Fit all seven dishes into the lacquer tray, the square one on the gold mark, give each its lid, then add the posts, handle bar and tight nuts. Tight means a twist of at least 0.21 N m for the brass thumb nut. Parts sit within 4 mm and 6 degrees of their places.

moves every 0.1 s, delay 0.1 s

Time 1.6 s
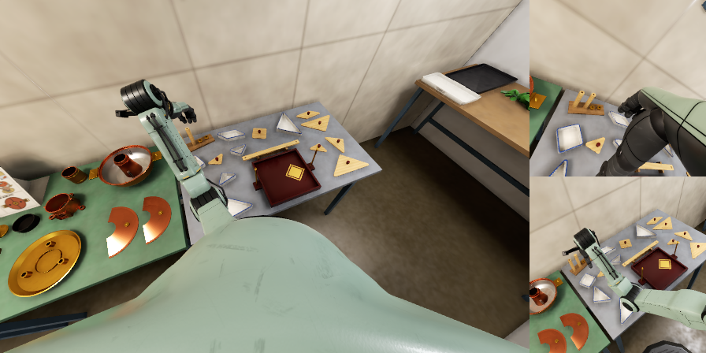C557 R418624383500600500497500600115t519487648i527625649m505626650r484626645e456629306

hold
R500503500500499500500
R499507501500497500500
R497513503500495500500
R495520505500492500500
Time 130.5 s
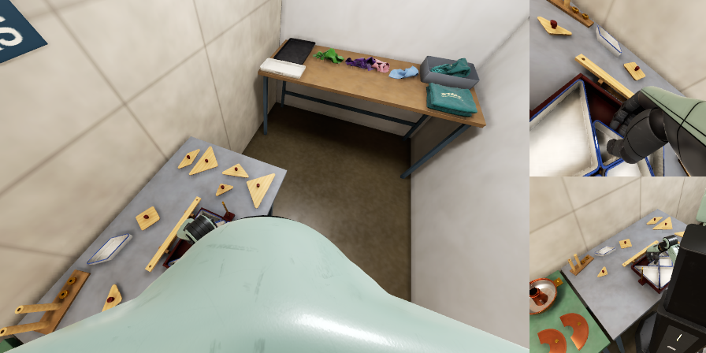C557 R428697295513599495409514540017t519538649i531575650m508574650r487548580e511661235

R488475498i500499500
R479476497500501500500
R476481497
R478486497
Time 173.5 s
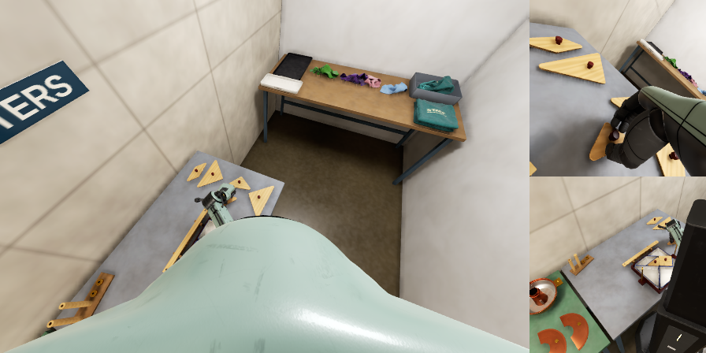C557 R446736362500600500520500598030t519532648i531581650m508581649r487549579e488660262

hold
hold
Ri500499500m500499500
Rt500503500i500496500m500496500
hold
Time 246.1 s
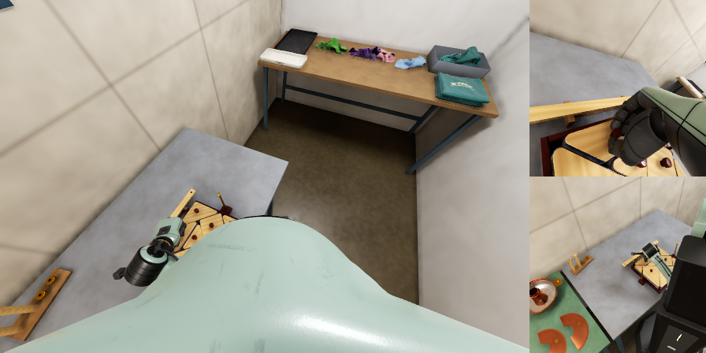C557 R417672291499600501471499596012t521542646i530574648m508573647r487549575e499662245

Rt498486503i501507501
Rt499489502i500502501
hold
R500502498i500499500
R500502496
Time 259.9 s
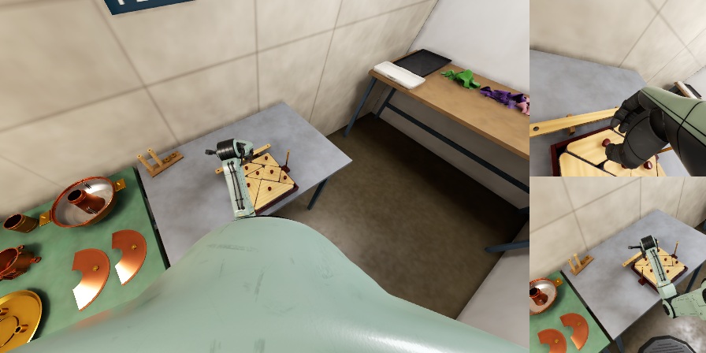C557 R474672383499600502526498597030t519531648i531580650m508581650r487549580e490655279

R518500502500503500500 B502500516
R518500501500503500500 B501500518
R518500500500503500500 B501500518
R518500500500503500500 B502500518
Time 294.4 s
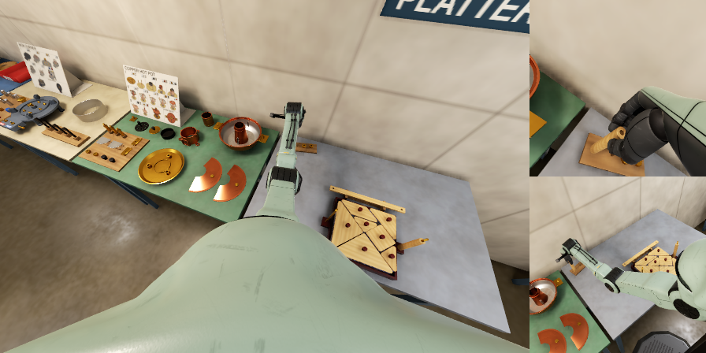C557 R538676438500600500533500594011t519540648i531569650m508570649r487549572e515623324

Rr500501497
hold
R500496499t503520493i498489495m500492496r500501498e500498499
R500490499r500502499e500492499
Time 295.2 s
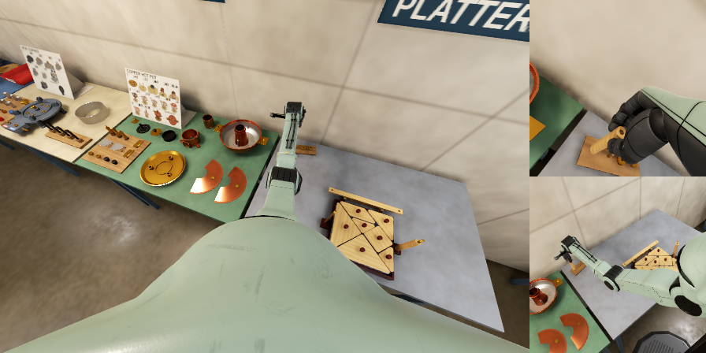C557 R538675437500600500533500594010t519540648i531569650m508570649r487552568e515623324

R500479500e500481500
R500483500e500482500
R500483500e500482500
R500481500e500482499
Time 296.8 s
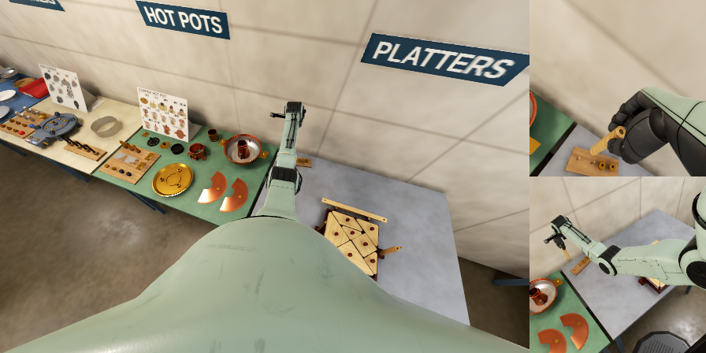C557 R538675438500600500533501594010t519540648i531569650m508570649r487552568e515622324

R500499500
hold
Ri497487495
R501498497
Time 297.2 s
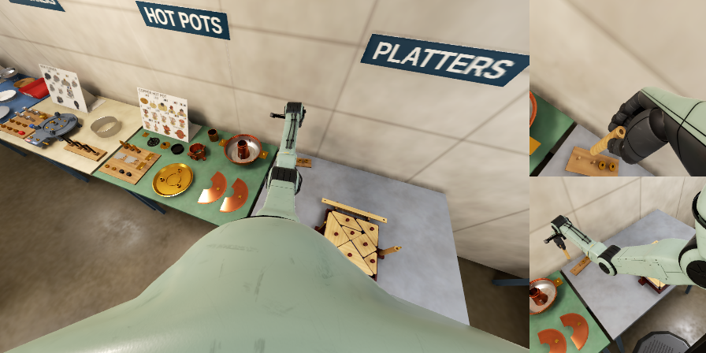C557 R538676437500600499533501594010t519540648i531569650m508570649r487552568e515623324

R502498493
R504499486
R506499478501500500500
R509498471t504522492i497486494
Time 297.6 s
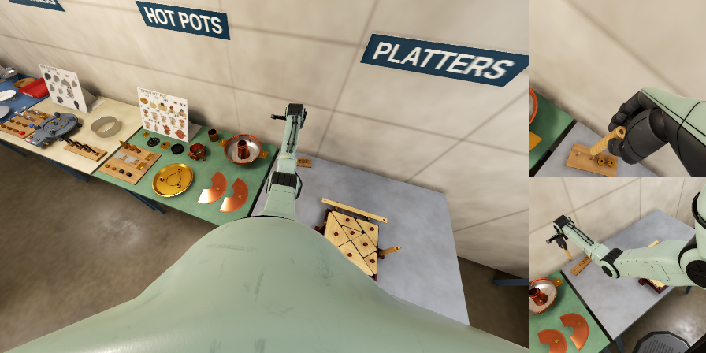C557 R540675433500600500533500594010t519540648i531569650m508570649r487552568e515626321

R510496465500501500500t505525491i497485494m499490495
R510495461m499489495
R512496458
R513496456i496485494m500490496
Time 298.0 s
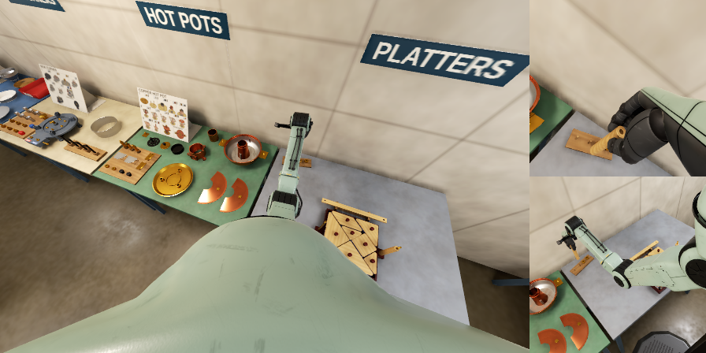C557 R544673417500600501534499594009t520541648i532568650m507569649r487552568e515638309

R512497454500501500500
R513497452
R515496452
R515496454499501501500
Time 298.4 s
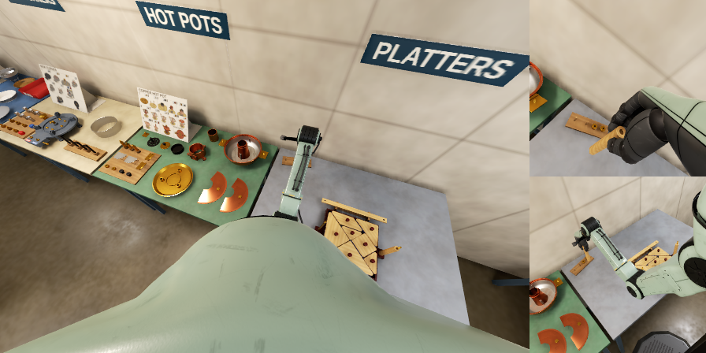C557 R550672397501600503535497594009t520540648i532568650m508569649r487552568e516648294

R514497454
R513497454499501500500
R513497456
R512497456500501500500
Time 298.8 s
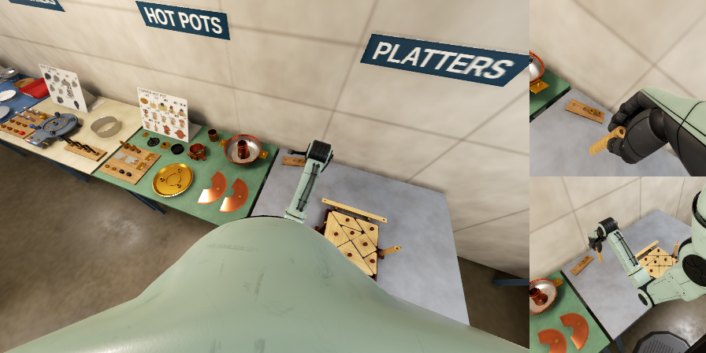C557 R556670377501600503537497593009t520540648i532568650m508569649r487552568e515654280

R512496455
R513496455
R513497456499501501500
R513497456
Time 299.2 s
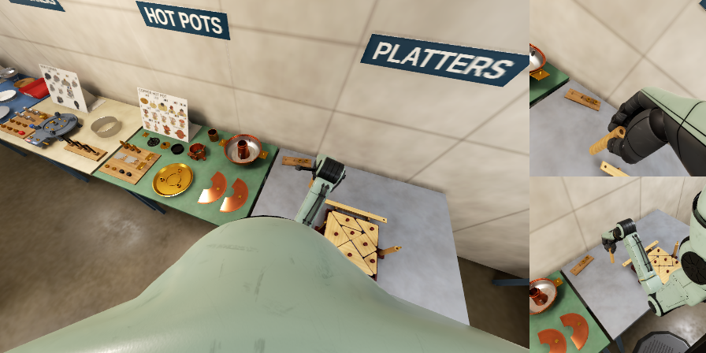C557 R560668360501600504537496593009t520540648i532568650m508569649r487552568e513658267

R513496455500501500500
R513495454
R514495454499501500500
R515496456
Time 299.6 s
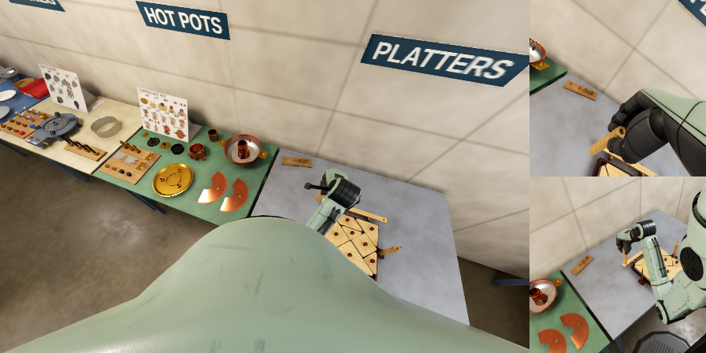C557 R567666338500600505539495592009t520540648i532568650m508569649r487552568e510661257

R514499460
R511503465
R509505472
R506505479
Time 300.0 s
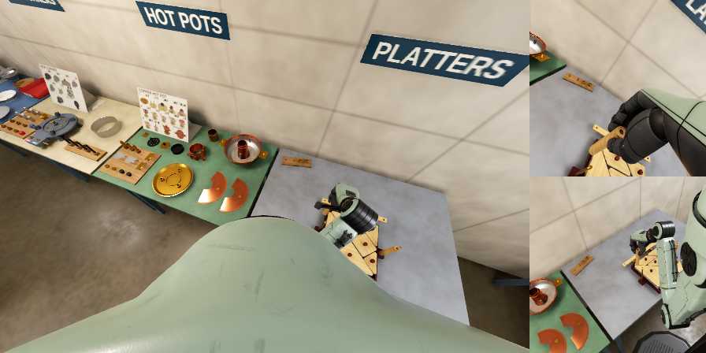C557 R572666321500600505539496592009t520540648i532568650m508569649r487552568e507661251

R504503486
R502502493500500500500
R501501497
hold
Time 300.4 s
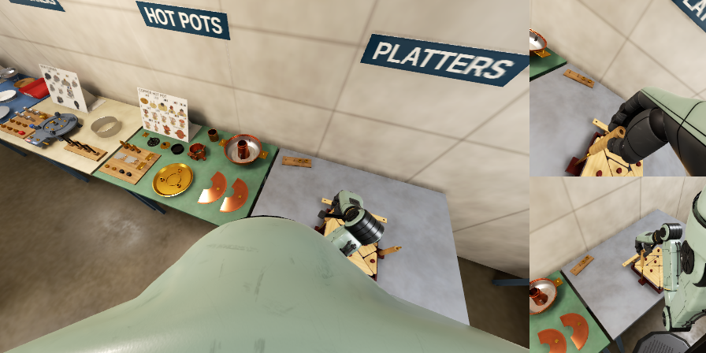C557 R573668316500600505539496592009t520541648i532568650m508569649r487552568e505662248

Ri496484493m500491496
hold
R500502500
R499505500499500499500
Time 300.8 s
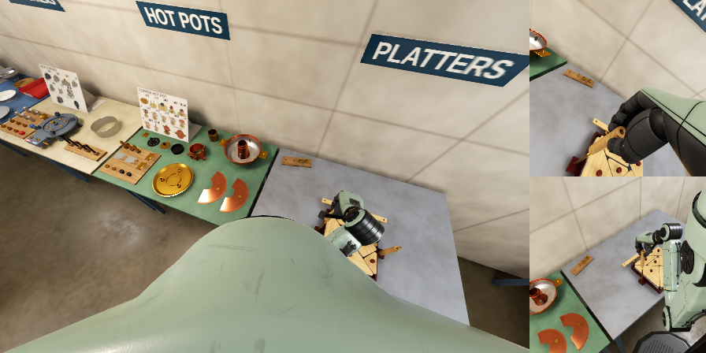C557 R573668316500600504539496592009t520540648i532568650m508569649r487552568e505662248

R499507500499500498500
R499506500499500498500
R499503499
hold
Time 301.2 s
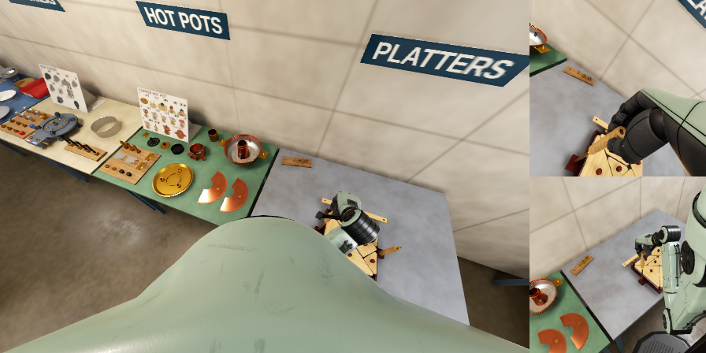C557 R573670316502600503539496592009t520540648i532568650m508569649r487552568e503662247

hold
hold
R500502500
R501504500
R500506500
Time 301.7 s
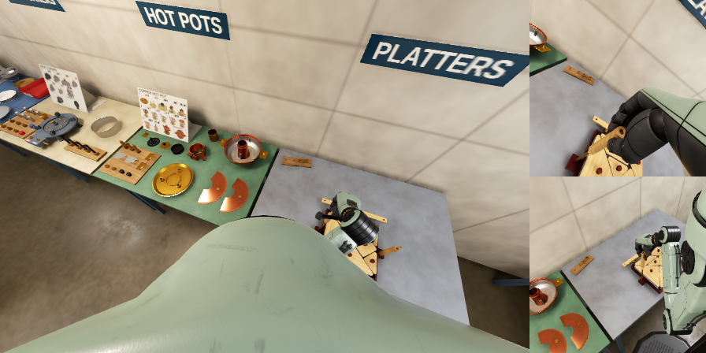C557 R573671315502600503539496592009t520540648i532568650m508569649r487552568e502662247

R500508501
hold
R500501500
hold
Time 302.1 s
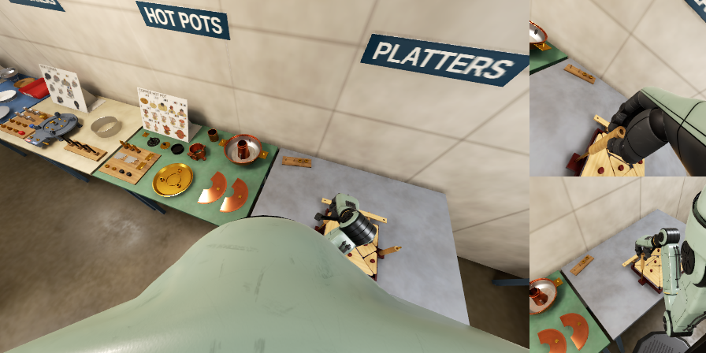C557 R573673316502600503539497592009t520540648i532568650m508569649r487552568e501662246

hold
R500501500
R500506500e499505499
R500513500e499512500
R500518500e499518500
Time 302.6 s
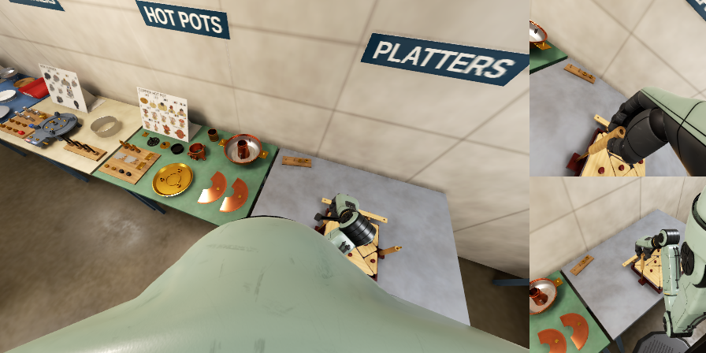C557 R573674315502600503539496592009t520540648i532568650m508569649r487552568e501661246

R500523500e498520499
R500525500e497520498
R499522500e498520499
R499520500e500520500
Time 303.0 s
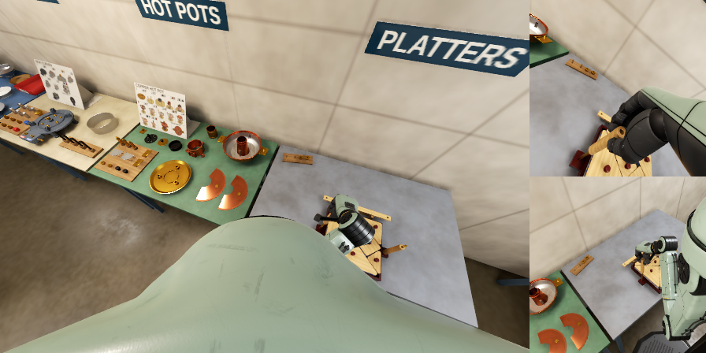C557 R573675315502600503539496592009t520540648i532568650m508569649r487552568e500662245

R500520500e500520500
R500520500e500520500
R500520500e500520500
R500520500t506525491e500520500
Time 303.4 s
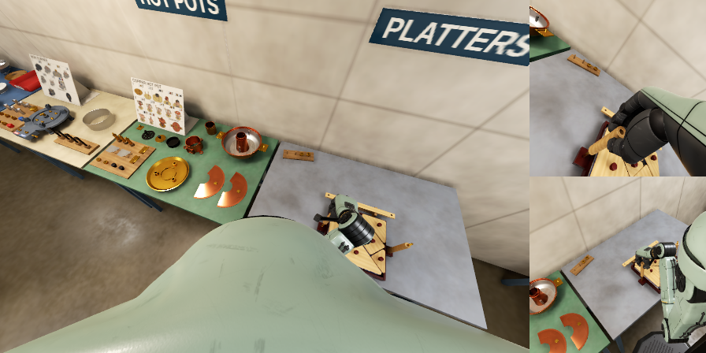C557 R573676316502600503539496592009t520540648i532568650m508569649r487552568e500661245

R500519500e500520500
R500518500e500520500
R500519500e500520500
R500519500e500520500
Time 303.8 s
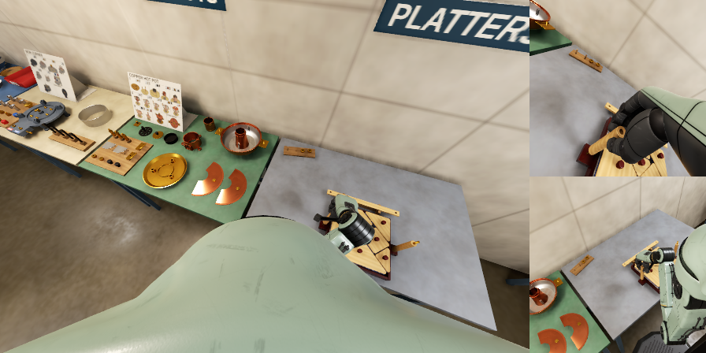C557 R573675316503600503539496592009t521540648i532568650m508569649r487552568e500661245

R500519500e500520500
R500516500e501520501
R500512500e503519502
R500506500e502511502
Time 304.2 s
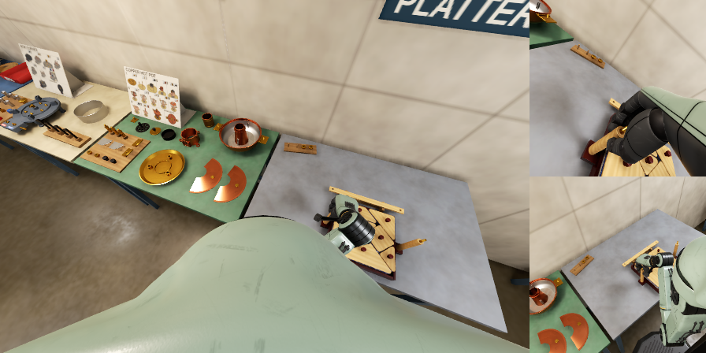C557 R573675316503600503539496592009t521540648i532568650m508569649r487552568e500661245

hold
R500502500
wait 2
Rt504522492i496485494m499493497
Rt503516495i496487495m500495498r500500499
Rt503513496i497490496m500497499
Rt503510497i498492497m500498499
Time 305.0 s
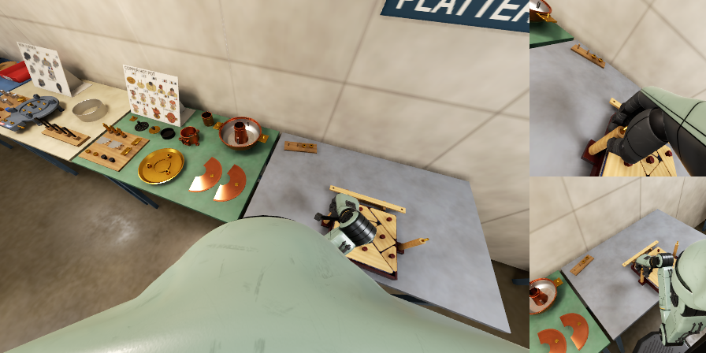C557 R573673316503600503539496592010t520540648i531569650m508569649r487552567e501662246

Rt503508498i498493498m500499500
Rt502506499i498493498
Rt501504499i499495499m500499500
Rt500502499i500498499m500500499
Rt500501500i500501500
Rt500500499m500501500
